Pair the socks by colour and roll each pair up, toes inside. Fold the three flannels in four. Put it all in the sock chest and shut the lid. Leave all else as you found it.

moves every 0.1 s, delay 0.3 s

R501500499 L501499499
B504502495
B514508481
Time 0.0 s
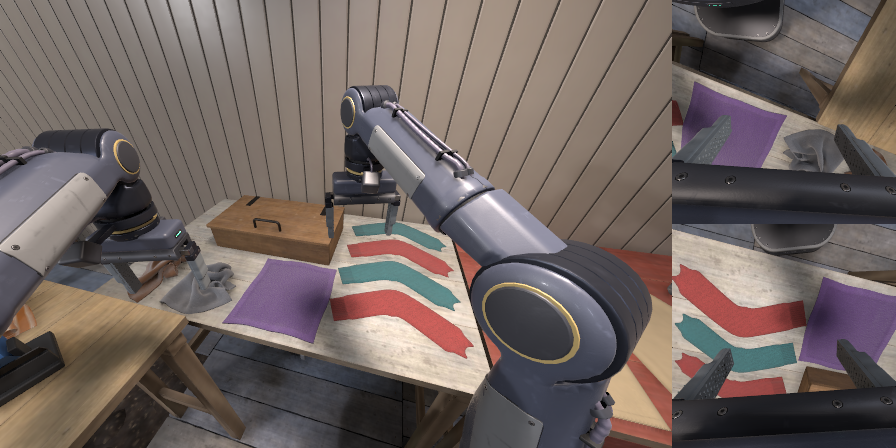C533 R513571346500600500400500492110e546540280 L426580318500600500400500492110e443536243

B528515463
B540520449
B548523439
L503499498 B550524435
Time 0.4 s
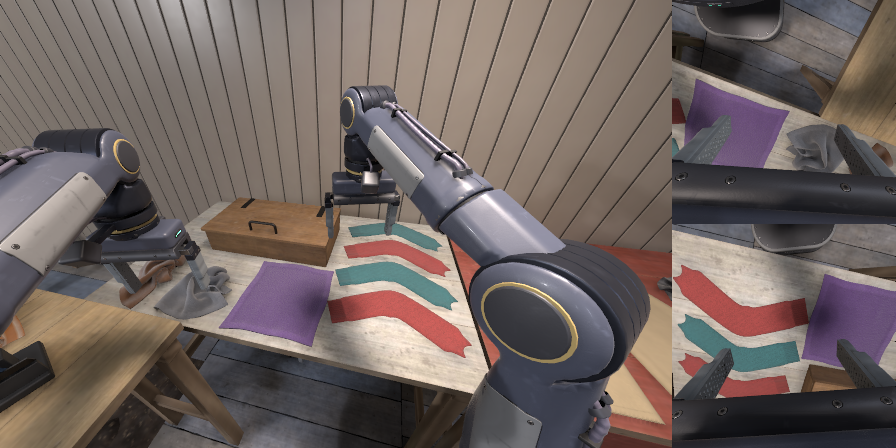C533 R513570346500600500400500492110e546540280 L426580319500600500400500492110e443536242

B545522440
B536518450
B525513466
B511507484
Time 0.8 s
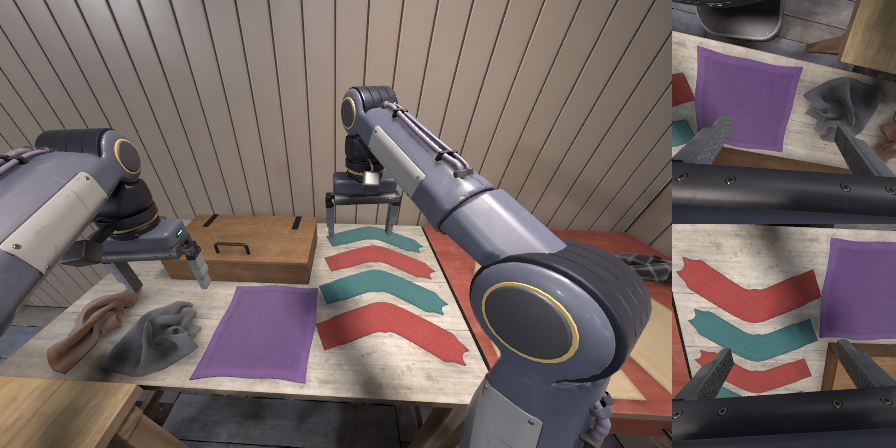C533 R513571346500600500400500492110e546540279 L426580318500600500400500492110e444536239

hold
hold
hold
hold
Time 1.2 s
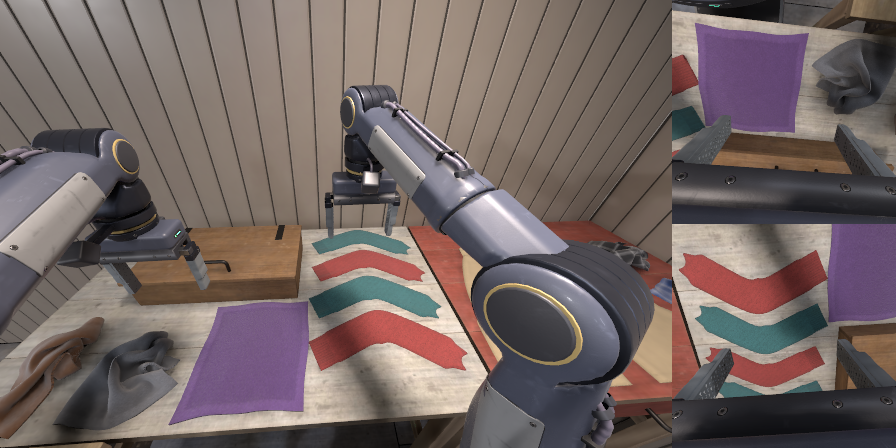C533 R513571345500600500400500492110e546539279 L426580318500600500400500492110e443536242

hold
hold
hold
R501498499 L501498499
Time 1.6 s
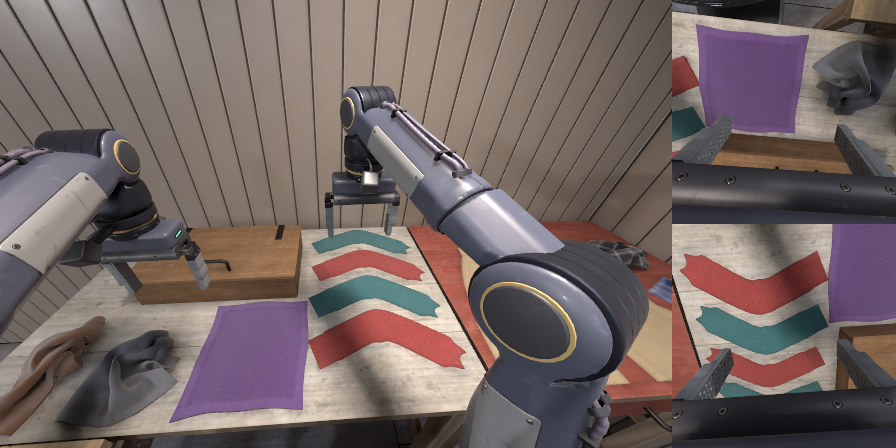C533 R513571346500600500400500492110e545540281 L426580319500600500400500492110e442536243

R500495499e500496500 L500495499e500495500
R500490499e500490500 L500490499e500490500
R500484499e500483500 L500484499e500483500
R501479499e500480500 L501479499e500480500
R501474499e499479501 L501474499e499478501
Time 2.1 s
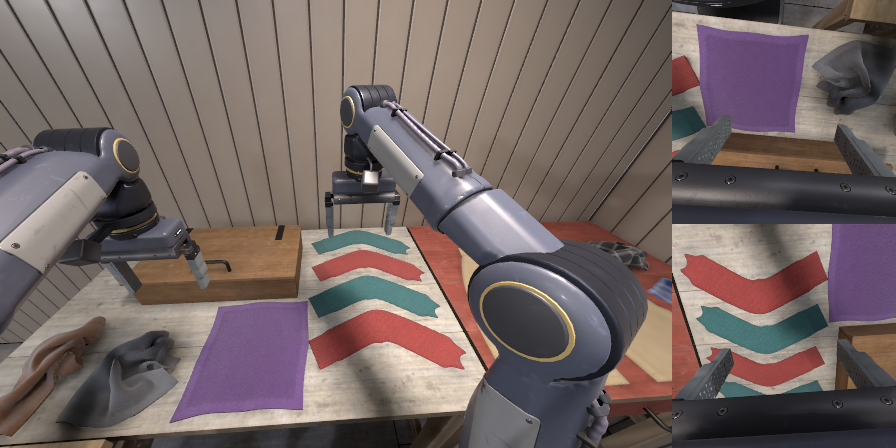C533 R512570346500600500400500492110e545540281 L426580319500600500400500492110e442536244

R501474499e498480502 L500474498e499479501
R500475499e498480502 L500475499e500479501
R500477499e499479501 L500477499e500479501
R500478499e500479500 L501478499e500479500
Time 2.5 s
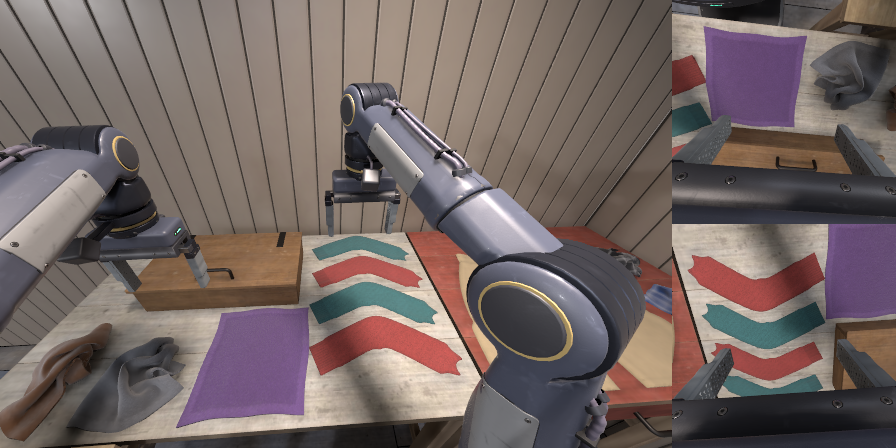C533 R513569346500600500400500492110e545541281 L426579319500600500400500492110e442537244

R501480499e501479500 L501480499e500479500
R501479499e500479500 L501479499e500479500
R501480499e500479500 L500480499e500479500
R500478498e500479500 L500478499e500479500
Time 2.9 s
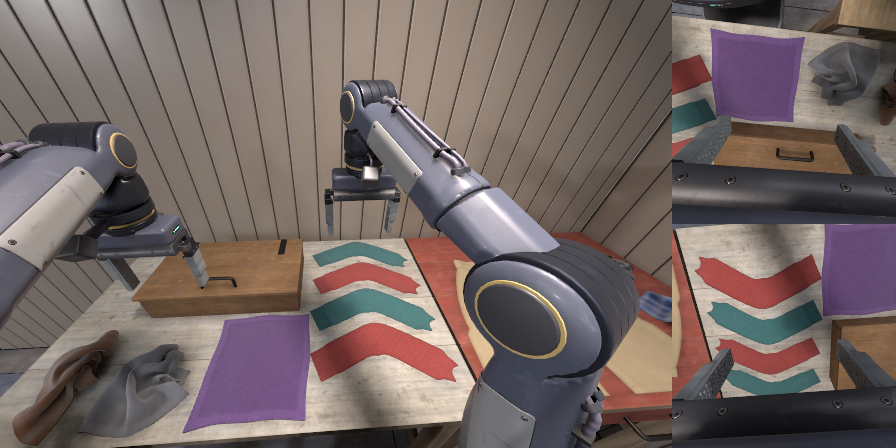C533 R512569346500600500400500492110e545541281 L426578319500600500400500492110e442537244

R500478498e500479500 L500478498e500479500
R500477499e499479501 L501477498e500479500
R501478499e499479501 L501478499e500479500
R501480499e500480500 L501480499e500480501
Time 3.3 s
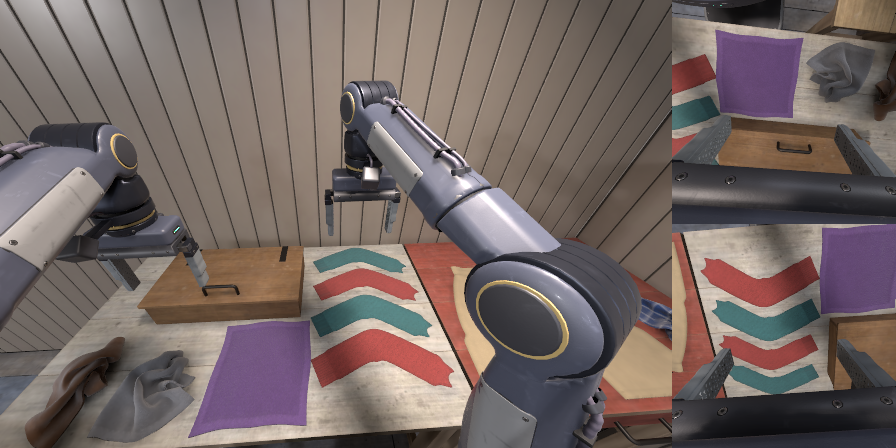C533 R513569346500600500400500492110e545541281 L426579319500600500400500492110e442537244

R501481499e501480500 L500481499e500480500
R500480499e500479500 L500480499e500479500
R500479499e500479500 L501479499e500479500
R500479498e500479500 L501479498e500479500
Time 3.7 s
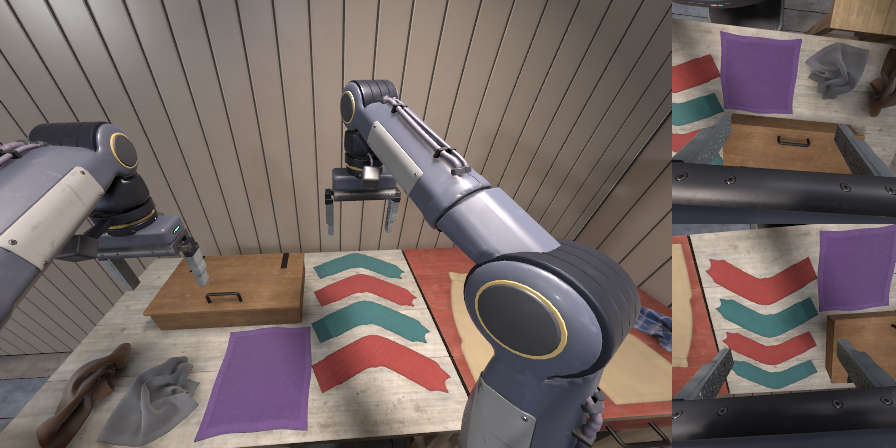C533 R513569346500600500400500492110e545541281 L426579319500600500400500492110e442537244

R501480499e501478500 L501480498e500479500
R501484499e502478498 L500484499e500479499
R501490499e501485499 L500490499e500485500
hold
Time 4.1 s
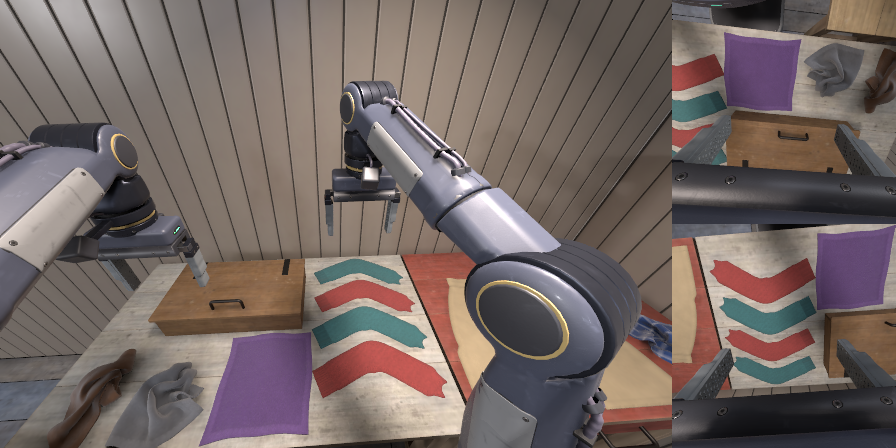C533 R513569346500600500400500492110e545541281 L426579319500600500400500492110e442537244

hold
hold
hold
hold
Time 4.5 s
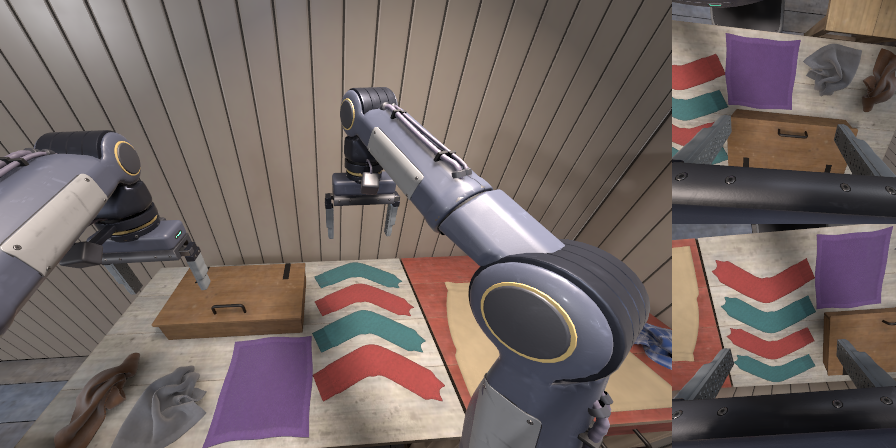C533 R513571346500600500400500492110e546540281 L426581319500600500400500492110e442536243

hold
L499500500501499500500
L498503503503497500500
L496506506504496499500e493500498
L494509509506494499500e489501497
L491512512507492498500e488501496
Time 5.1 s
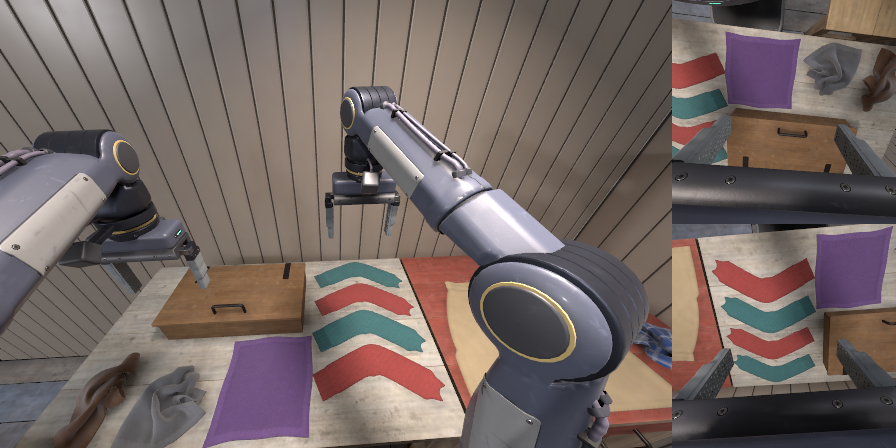C533 R513571346500600500400500492110e545540281 L425581319500600501400500491110e442536243

L490515515509491498500e487502496
L490518517510490497500e485502496
L490521520511488496500e484503497
L490524521511487495500e483503498
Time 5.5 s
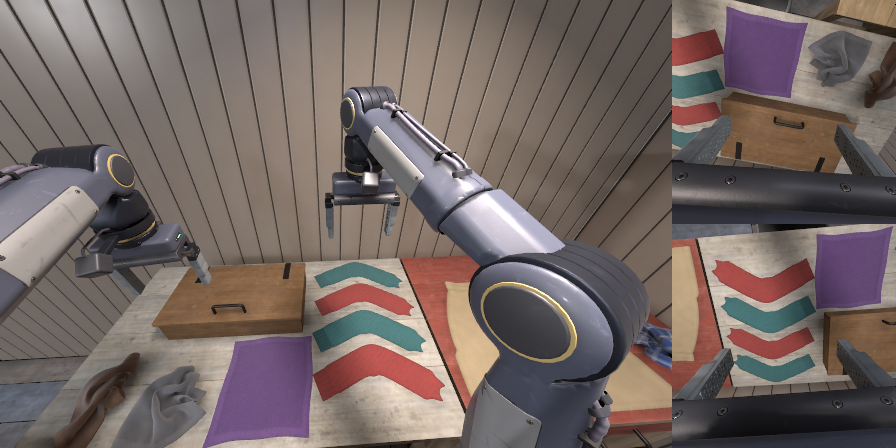C533 R513571346500600500400500492110e546540281 L422586324502600510402504482110e439536242

L492527523512486494500e481504499
L495529525512485493500e480505501
L497532526512484492500e479505504
L500535527512483491500e478506507
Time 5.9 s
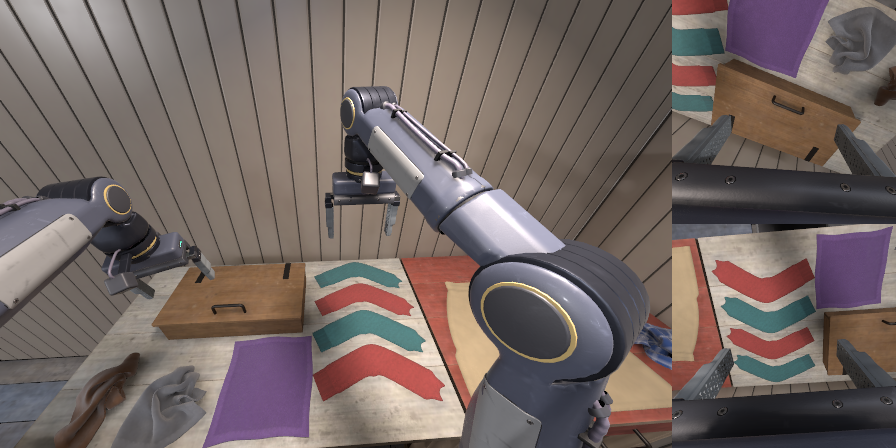C533 R513571346500600500400500492110e546540281 L418596333505597526407514466110e432537241

L504536526512484489500
L509538525512485488500
L513538524512486487500e479508517
L517538524511488487500e481509522
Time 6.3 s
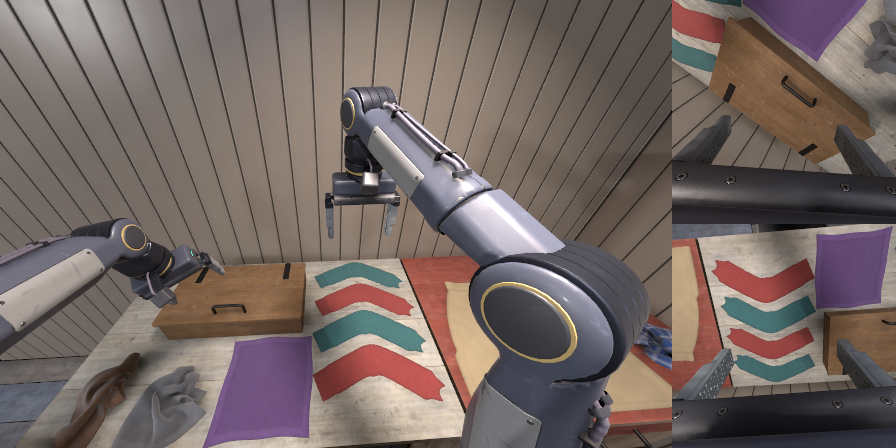C533 R513571346500600500400500492110e546540281 L417610345509590543420532449110e423540243

L522538522510489487500e482510527
R501499499 L524539519510489487500e484511530
L526538515509490488500
L527536510508490488500
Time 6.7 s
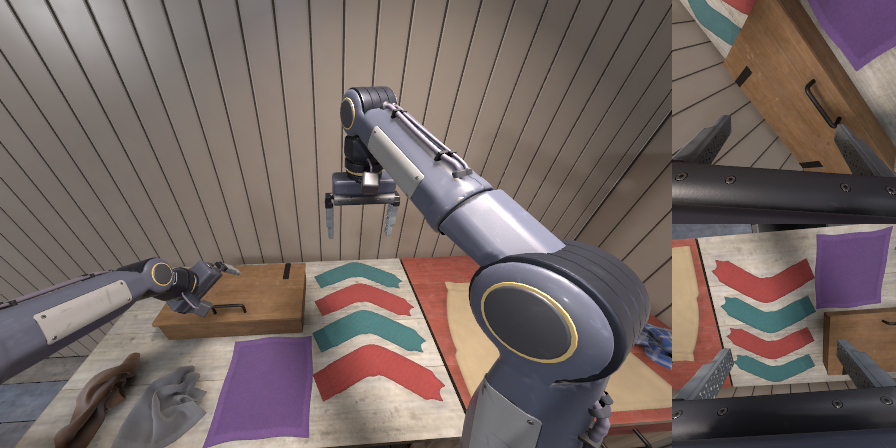C533 R513571346500600500400500492110e546540281 L422627355515579559439554442110e414543250

L527533507507488488500
L525530504506487488500
L521526501505486489500e508509537
L515523498505486490500e512508535
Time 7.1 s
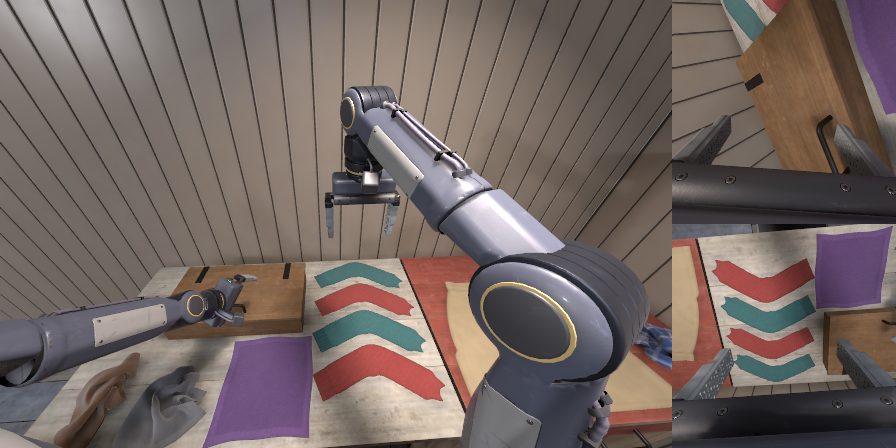C533 R513571346500600500400500492110e546540280 L433643361519568570460571442110e408548263

L512521495505486491500e516508534
L507517494504487494500e518507530
L504513493504488496500e520506528
L502511491505489497500e521506526
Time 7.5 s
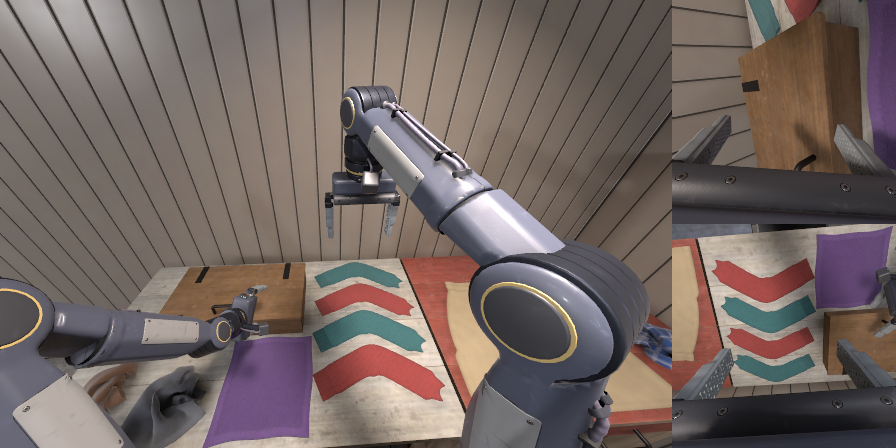C533 R513571346500600500400500492110e546540280 L441654362514560579484580442110e411552279

L500508491505491499500e521506522
L498504492505492500500e520505518
L498501493505493500500e518504515
L498500493504495500500e517503513
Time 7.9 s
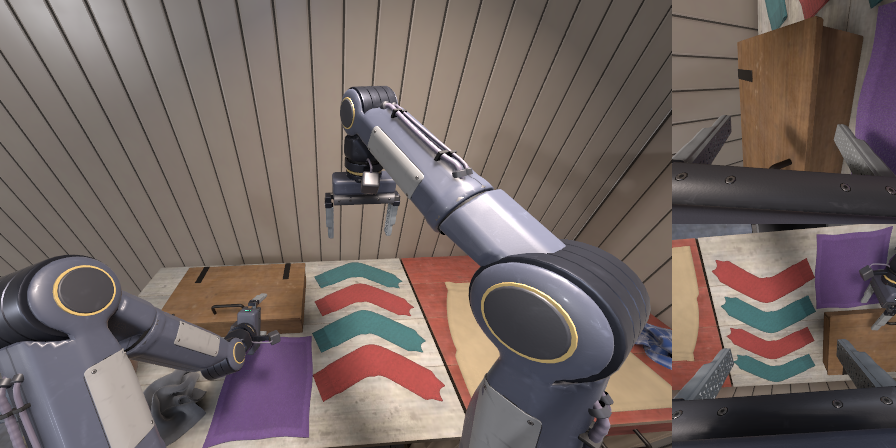C533 R513571346500600500400500492110e546540280 L442660359503555584499584445110e419554291

L498499494504496501500e514503510
L498498496503497501500e511502507
L499499497e507502504
L500499498e503501502
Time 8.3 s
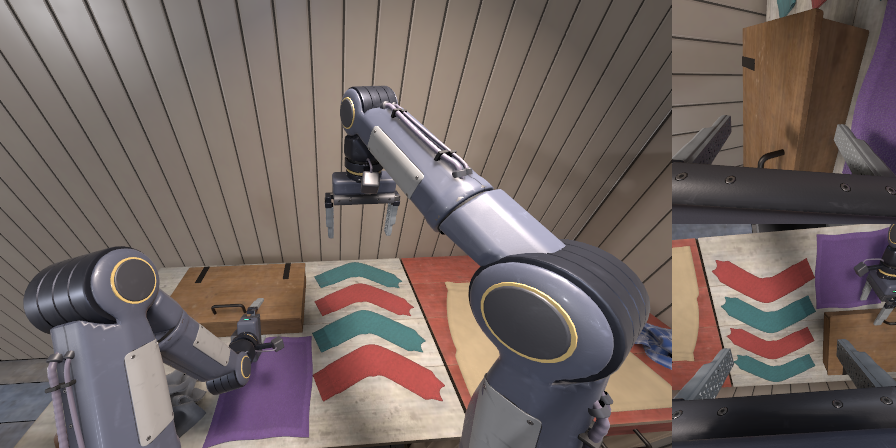C533 R513571346500600500400500492110e545540280 L441661356496549587503587451110e426556297

Le501501501
hold
hold
hold
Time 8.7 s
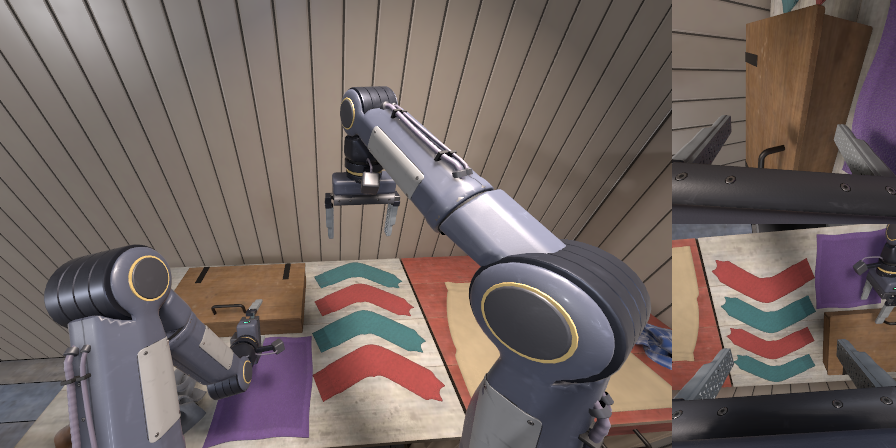C533 R513571346500600500400500492110e546540280 L441661355494547588504588453110e429557299

hold
L501498499
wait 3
L500501500501500501492
L500503503502500501474
L499506507502499500500
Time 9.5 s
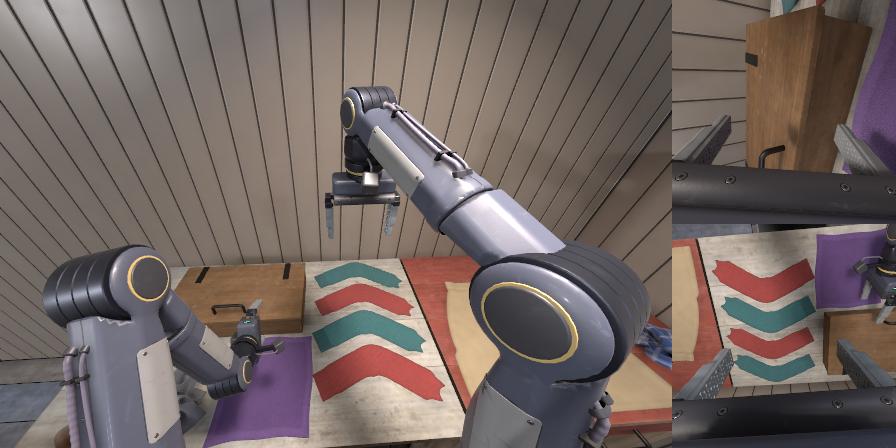C533 R513571346500600500400500492110e546540280 L441661355494548588504588453110e429556299

L499507510502499500460
L499508511502500500500
L500507513502500500500
L500506513
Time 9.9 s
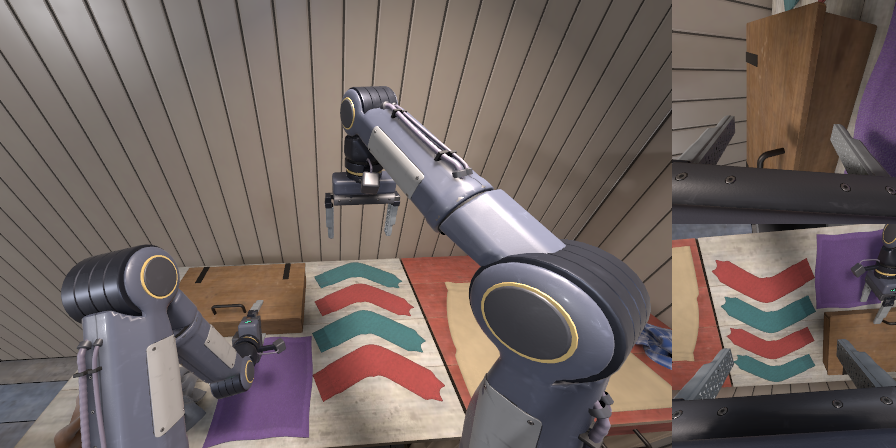C533 R513571346500600500400500492110e546540280 L441663357493546589504589455095e430559302

L499505512501500501500
L499503509
L500502506
L500501503
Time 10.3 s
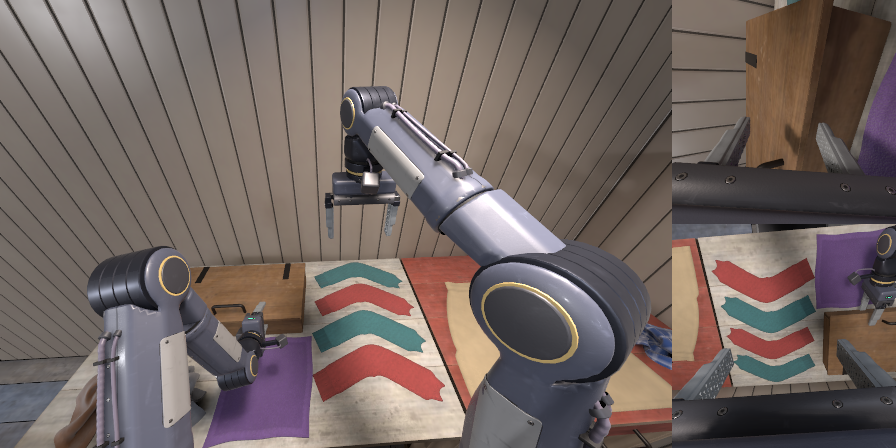C533 R513571346500600500400500492110e546540280 L440666363493544590504590457070e430563306

hold
hold
hold
L501495499500500499500
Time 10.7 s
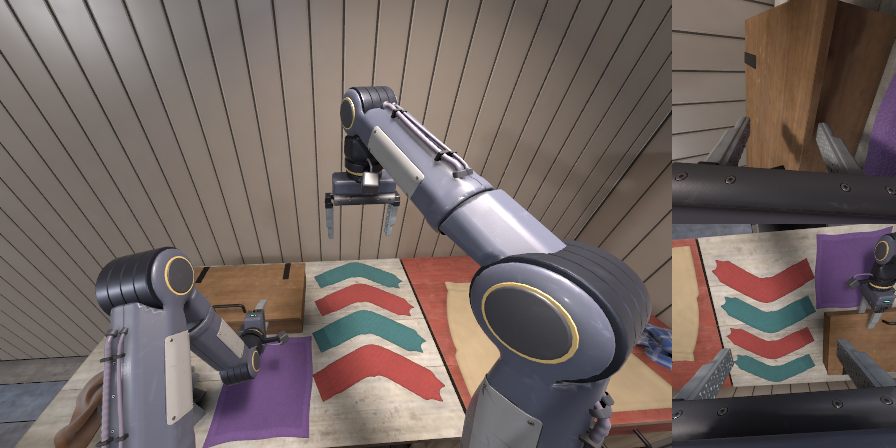C533 R513571346500600500400500492110e546540280 L440667366493543590503590457070e431565308

L501490500
L500484501
L500479503500501500500
L500476505
L500476508
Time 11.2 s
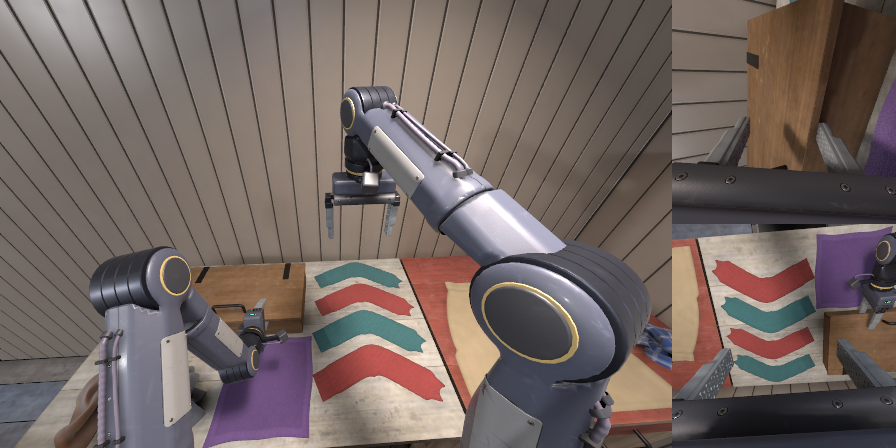C533 R513571346500600500400500492110e546540280 L440666366493544590504590456071e430563306

L499479510
L499481512
L499486510
L500489508
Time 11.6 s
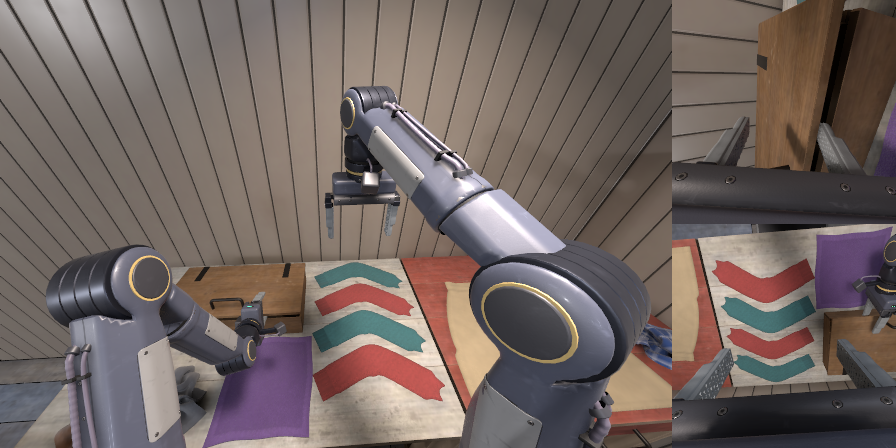C533 R513571346500600500400500492110e546540281 L440658367494545589503589455072e429556299

L500493505
hold
hold
hold
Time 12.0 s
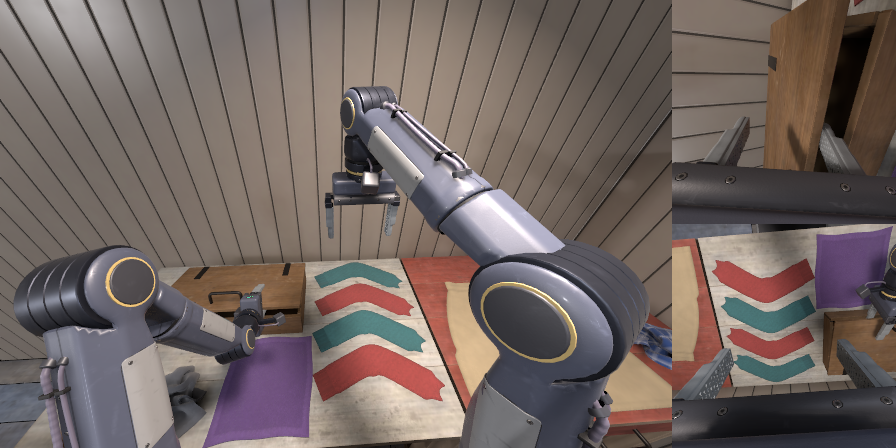C533 R513571346500600500400500492110e546540281 L440653370494545589503589455071e429553294

L500492505501499500500
L500486510500499500500
L499478516
L499473520499499500500
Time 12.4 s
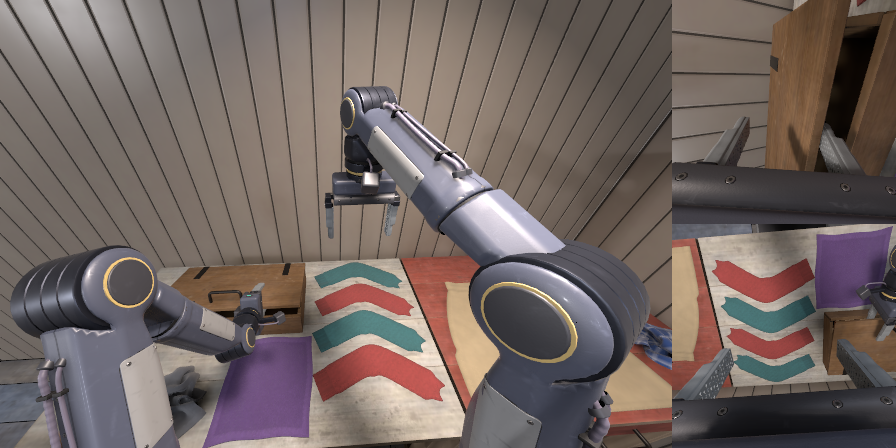C533 R513571346500600500400500492110e546540280 L440652370494545589503589455071e429553294

L498471524498499500500
L498472524496500499500
L498473524494500499500
L498473524494500499500
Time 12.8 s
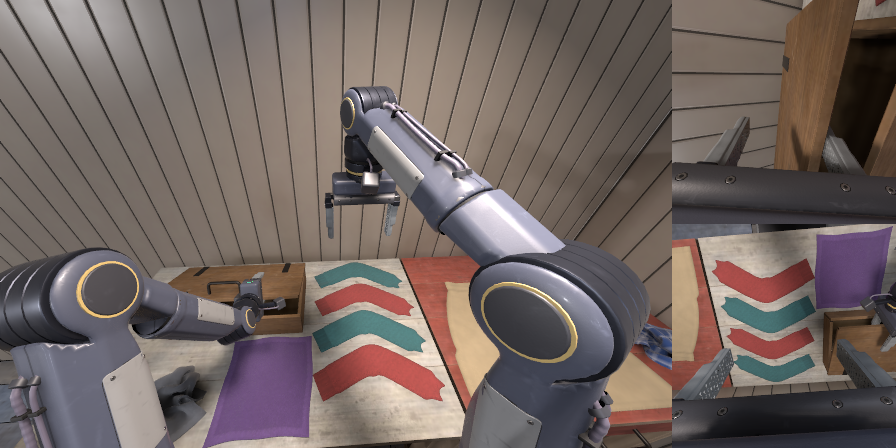C533 R513571346500600500400500492110e546540281 L439644377493547588504588453071e430549289

L499475525494500500500
L498475528494500500500
L499477529495500500500
L499479530496499499500
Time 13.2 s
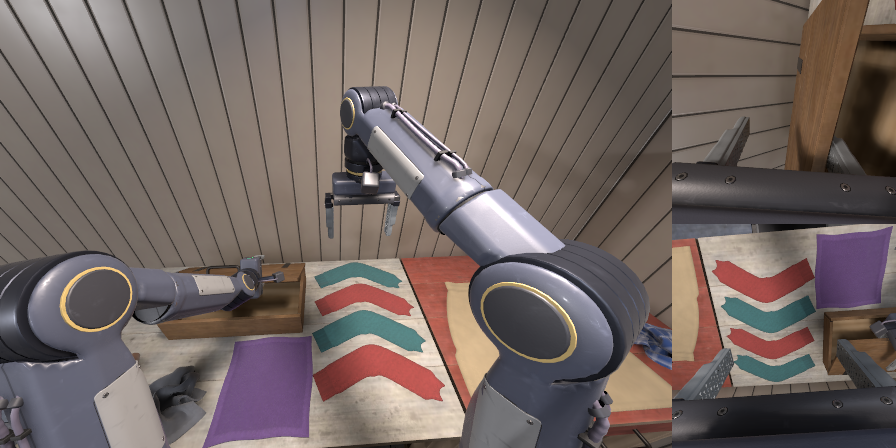C533 R513571346500600500400500492110e546540281 L438634386494555583505583445071e434546284

L499481532497499500500
L499482533498500500500
L498485533499500500500e514515522
L497487533499499500500e509517523
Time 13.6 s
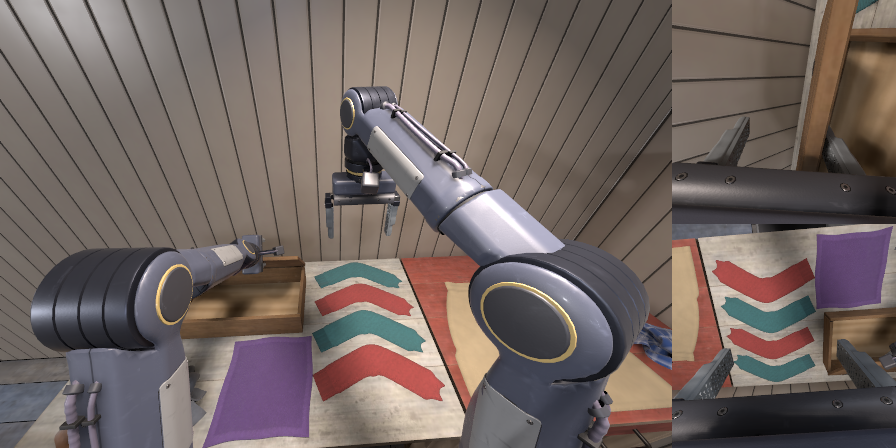C533 R513571346500600500400500492110e545540281 L437626398494563577505578437071e449545287

L498490530e507518523
L498492527500500500500e505517521
L499495520
L499497514
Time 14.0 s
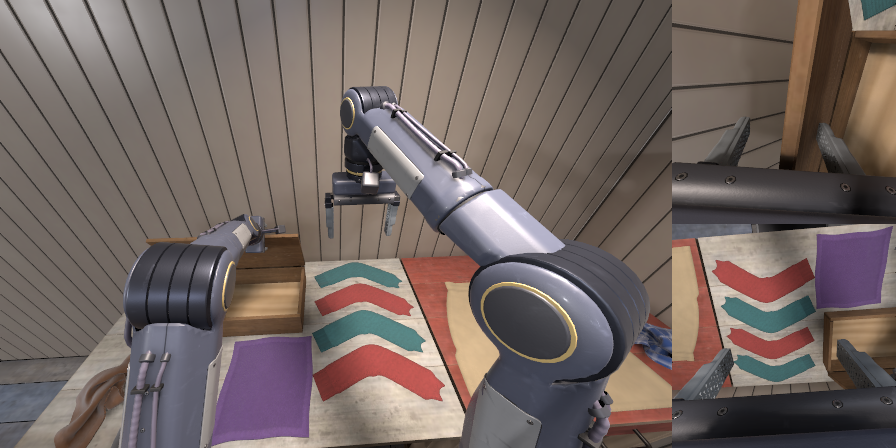C533 R513571346500600500400500492110e545540280 L436620411494566575506575434070e457551295

L499498507
hold
L500499500
hold
